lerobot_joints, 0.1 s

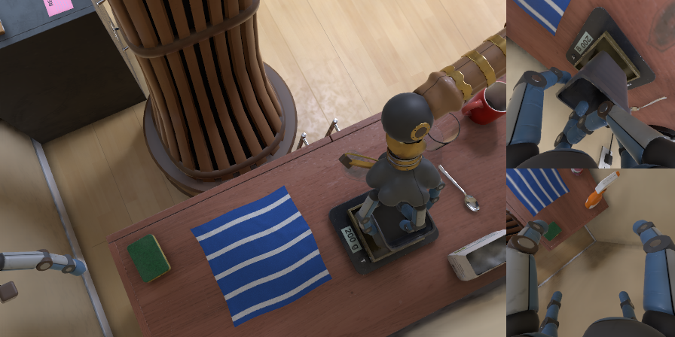R joints 99 75 -69 136 84 -96 112, 485 -485 399, 37 4 -93, 17 -98 3, 195, tips 0 -110 179, 109 0 179, 0 109 179, -109 0 179. L joints 53 85 -118 131 35 -70 91, 607 189 142, 49 -1 -87, -87 2 -50, 0, tips 0 -35 122, 63 1 180, 0 -20 179, -63 1 180. Torso joints 460. Camera 591 -147 1096, -21 10 -97, 42 91 1
{"right_j1.pos": 99.0, "right_j2.pos": 74.6, "right_j3.pos": -69.0, "right_j4.pos": 136.5, "right_j5.pos": 83.6, "right_j6.pos": -96.1, "right_j7.pos": 112.2, "right_grip.pos": 100, "right_thumb_x.pos": 0.0, "right_thumb_y.pos": -109.6, "right_thumb_z.pos": 178.9, "right_index_x.pos": 109.4, "right_index_y.pos": -0.1, "right_index_z.pos": 179.0, "right_middle_x.pos": 0.0, "right_middle_y.pos": 109.4, "right_middle_z.pos": 179.0, "right_ring_x.pos": -109.4, "right_ring_y.pos": -0.1, "right_ring_z.pos": 179.0, "left_j1.pos": 53.3, "left_j2.pos": 84.9, "left_j3.pos": -118.3, "left_j4.pos": 130.8, "left_j5.pos": 35.4, "left_j6.pos": -70.3, "left_j7.pos": 91.1, "left_grip.pos": 0, "left_thumb_x.pos": 0.0, "left_thumb_y.pos": -34.7, "left_thumb_z.pos": 121.8, "left_index_x.pos": 62.9, "left_index_y.pos": 1.1, "left_index_z.pos": 180.4, "left_middle_x.pos": 0.0, "left_middle_y.pos": -20.0, "left_middle_z.pos": 178.8, "left_ring_x.pos": -62.5, "left_ring_y.pos": 1.3, "left_ring_z.pos": 180.4, "t1.pos": 459.9}

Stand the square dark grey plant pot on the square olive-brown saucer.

{"right_j1.pos": 99.0, "right_j2.pos": 74.6, "right_j3.pos": -68.9, "right_j4.pos": 136.4, "right_j5.pos": 83.7, "right_j6.pos": -96.1, "right_j7.pos": 112.3, "right_grip.pos": 100, "right_thumb_x.pos": 0.0, "right_thumb_y.pos": -109.6, "right_thumb_z.pos": 178.9, "right_index_x.pos": 109.3, "right_index_y.pos": -0.1, "right_index_z.pos": 179.0, "right_middle_x.pos": 0.0, "right_middle_y.pos": 109.3, "right_middle_z.pos": 179.0, "right_ring_x.pos": -109.3, "right_ring_y.pos": -0.1, "right_ring_z.pos": 179.0, "left_j1.pos": 53.1, "left_j2.pos": 84.3, "left_j3.pos": -119.3, "left_j4.pos": 130.2, "left_j5.pos": 34.2, "left_j6.pos": -69.9, "left_j7.pos": 91.5, "left_grip.pos": 0, "left_thumb_x.pos": 0.0, "left_thumb_y.pos": -34.8, "left_thumb_z.pos": 122.5, "left_index_x.pos": 50.6, "left_index_y.pos": 0.0, "left_index_z.pos": 178.5, "left_middle_x.pos": 0.0, "left_middle_y.pos": -19.7, "left_middle_z.pos": 178.6, "left_ring_x.pos": -50.3, "left_ring_y.pos": 0.2, "left_ring_z.pos": 178.6, "t1.pos": 458.9}
